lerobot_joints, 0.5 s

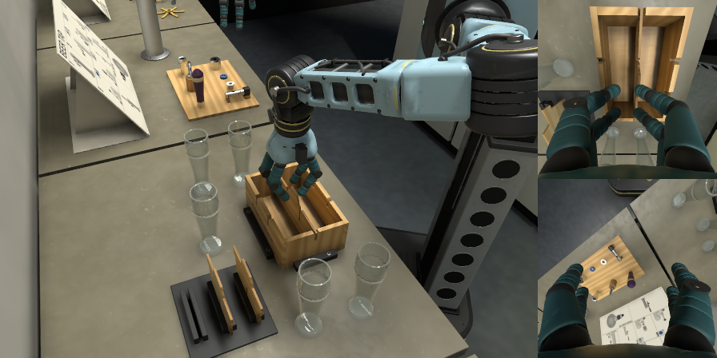R joints 104 11 -88 58 99 -101 -42, 557 -56 1083, 0 0 -100, 0 100 0, 112, tips 19 -66 131, 19 66 131, -19 66 131, -19 -66 131. L joints 3 107 -15 127 97 -71 67, 352 366 931, 0 0 -100, -83 -56 1, 17, tips 19 17 131, 19 -17 131, -19 -17 131, -19 16 131. Torso joints 688. Camera 265 959 1486, 16 -73 -67, -98 -21 0
{"right_j1.pos": 103.6, "right_j2.pos": 10.7, "right_j3.pos": -87.6, "right_j4.pos": 57.9, "right_j5.pos": 98.8, "right_j6.pos": -101.2, "right_j7.pos": -41.7, "right_grip.pos": 100, "right_thumb_x.pos": 18.6, "right_thumb_y.pos": -65.9, "right_thumb_z.pos": 131.1, "right_index_x.pos": 18.6, "right_index_y.pos": 65.7, "right_index_z.pos": 131.2, "right_middle_x.pos": -18.6, "right_middle_y.pos": 65.7, "right_middle_z.pos": 131.2, "right_ring_x.pos": -18.6, "right_ring_y.pos": -65.7, "right_ring_z.pos": 131.2, "left_j1.pos": 3.2, "left_j2.pos": 106.8, "left_j3.pos": -15.0, "left_j4.pos": 127.0, "left_j5.pos": 97.2, "left_j6.pos": -70.8, "left_j7.pos": 66.9, "left_grip.pos": 15, "left_thumb_x.pos": 18.6, "left_thumb_y.pos": 16.6, "left_thumb_z.pos": 130.6, "left_index_x.pos": 18.6, "left_index_y.pos": -16.6, "left_index_z.pos": 130.7, "left_middle_x.pos": -18.6, "left_middle_y.pos": -16.8, "left_middle_z.pos": 130.8, "left_ring_x.pos": -18.6, "left_ring_y.pos": 16.4, "left_ring_z.pos": 130.6, "t1.pos": 687.5}

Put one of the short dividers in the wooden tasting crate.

{"right_j1.pos": 103.6, "right_j2.pos": 10.7, "right_j3.pos": -87.6, "right_j4.pos": 57.9, "right_j5.pos": 98.8, "right_j6.pos": -101.2, "right_j7.pos": -41.7, "right_grip.pos": 100, "right_thumb_x.pos": 18.6, "right_thumb_y.pos": -65.8, "right_thumb_z.pos": 131.2, "right_index_x.pos": 18.6, "right_index_y.pos": 65.7, "right_index_z.pos": 131.2, "right_middle_x.pos": -18.6, "right_middle_y.pos": 65.7, "right_middle_z.pos": 131.2, "right_ring_x.pos": -18.6, "right_ring_y.pos": -65.7, "right_ring_z.pos": 131.2, "left_j1.pos": 8.7, "left_j2.pos": 105.8, "left_j3.pos": -22.9, "left_j4.pos": 101.7, "left_j5.pos": 103.2, "left_j6.pos": -73.8, "left_j7.pos": 39.5, "left_grip.pos": 16, "left_thumb_x.pos": 18.6, "left_thumb_y.pos": 16.7, "left_thumb_z.pos": 131.0, "left_index_x.pos": 18.6, "left_index_y.pos": -17.5, "left_index_z.pos": 130.7, "left_middle_x.pos": -18.6, "left_middle_y.pos": -17.4, "left_middle_z.pos": 130.8, "left_ring_x.pos": -18.6, "left_ring_y.pos": 16.9, "left_ring_z.pos": 130.6, "t1.pos": 687.5}
